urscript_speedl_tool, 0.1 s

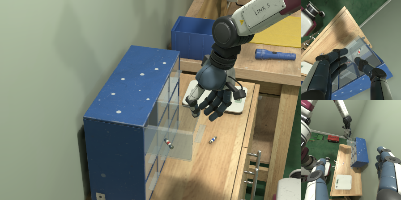R 303 328 1473, -35 57 -75, -93 -32 19, 126, tips 0 -75 145, 23 74 147, 0 74 147, -23 74 147. L 122 716 1011, -24 97 7, -85 -18 -49, 16, tips 0 18 145, 23 -16 146, 0 -16 147, -23 -16 147. Camera 1040, -1 56 83, 100 1 0

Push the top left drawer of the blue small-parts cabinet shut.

speedl(in_tool([0.001, 0.000, 0.000, 0.00, 0.00, 0.00]), a=5) # right
rq_move(0) # right
set_thumb([0.000, 0.000, 0.000]) # right
set_index([0.000, 0.000, 0.000]) # right
set_middle([0.000, 0.000, 0.000]) # right
set_ring([0.000, 0.000, 0.000]) # right
speedl(in_tool([0.059, -0.072, 0.039, -0.24, -0.22, -0.01]), a=5) # left
rq_move(222) # left
set_thumb([0.000, 0.000, 0.000]) # left
set_index([0.000, 0.000, 0.000]) # left
set_middle([0.000, 0.000, 0.000]) # left
set_ring([0.000, 0.000, 0.000]) # left
